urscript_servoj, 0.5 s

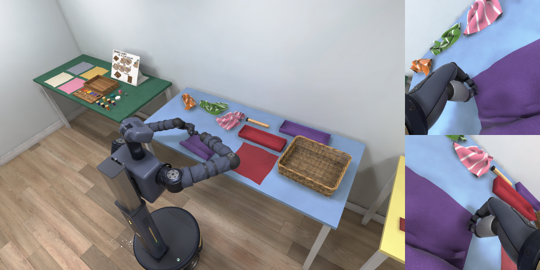R joints 90 38 -101 107 49 -72 84, 570 -122 21, 0 0 -100, 100 -7 0, 0, tips 14 40 125, 17 51 126, 6 44 65, -10 42 58, -21 41 53. L joints 61 32 -64 102 36 -85 58, 590 110 22, -1 0 -100, -100 1 1, 0, tips 14 -41 125, 17 -52 126, 6 -44 64, -10 -42 56, -22 -42 51. Torso joints 581. Base. Camera -409 -896 1336, 54 49 -69, 59 -80 -10
servoj([1.5643, 0.6547, -1.7638, 1.8735, 0.8549, -1.2508, 1.4610]) # right
rq_move(255) # right
set_thumb([0.014, 0.040, 0.125]) # right
set_index([0.017, 0.051, 0.126]) # right
set_middle([0.006, 0.044, 0.065]) # right
set_ring([-0.010, 0.042, 0.058]) # right
set_little([-0.021, 0.041, 0.053]) # right
servoj([1.0689, 0.5564, -1.1108, 1.7845, 0.6324, -1.4917, 1.0200]) # left
rq_move(255) # left
set_thumb([0.014, -0.041, 0.125]) # left
set_index([0.017, -0.052, 0.126]) # left
set_middle([0.006, -0.044, 0.064]) # left
set_ring([-0.010, -0.042, 0.056]) # left
set_little([-0.022, -0.042, 0.051]) # left
set_torso([0.581])
set_base([0.000, 0.000, 0.0000])

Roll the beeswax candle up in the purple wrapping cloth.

servoj([1.5588, 0.6413, -1.7642, 1.8478, 0.8552, -1.2476, 1.4488]) # right
rq_move(182) # right
set_thumb([0.015, 0.017, 0.125]) # right
set_index([0.015, 0.076, 0.126]) # right
set_middle([0.006, 0.044, 0.073]) # right
set_ring([-0.010, 0.040, 0.066]) # right
set_little([-0.021, 0.040, 0.059]) # right
servoj([1.0735, 0.5396, -1.1118, 1.7520, 0.6296, -1.4800, 1.0091]) # left
rq_move(182) # left
set_thumb([0.015, -0.017, 0.125]) # left
set_index([0.015, -0.075, 0.126]) # left
set_middle([0.006, -0.043, 0.074]) # left
set_ring([-0.010, -0.041, 0.064]) # left
set_little([-0.022, -0.040, 0.058]) # left
set_base([0.000, 0.000, -0.0005])
